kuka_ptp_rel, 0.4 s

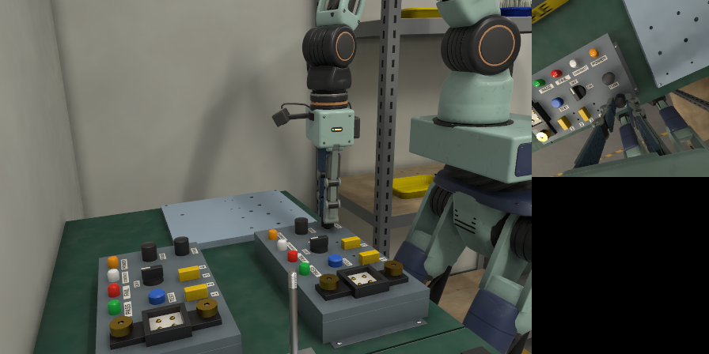R joints 10 24 17 134 -17 23 -148, 367 29 69, 0 0 -100, -19 -98 0, 23. Torso joints 380. Base. Camera 713 704 348, -31 -91 -28, -94 33 -3

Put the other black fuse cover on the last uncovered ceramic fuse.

PTP_REL {A1 -8.79, A2 -0.64, A3 -9.85, A4 -0.19, A5 10.46, A6 -0.51, A7 33.18}
GRIP(0.0)
